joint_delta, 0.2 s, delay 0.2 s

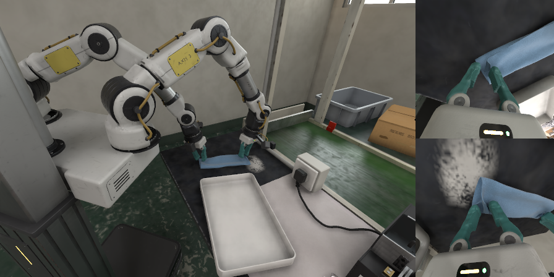R joints 36 55 -9 93 16 45 65, 363 -440 28, -10 19 -98, -87 47 18, 16. L joints -63 58 1 85 -2 22 53, 285 -280 28, 10 -22 -97, -21 -96 19, 16. Torso joints 635. Camera -322 -505 522, 81 26 -53, 31 -95 0

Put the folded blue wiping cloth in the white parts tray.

R483457472528524494578500 L473464469507536561587500
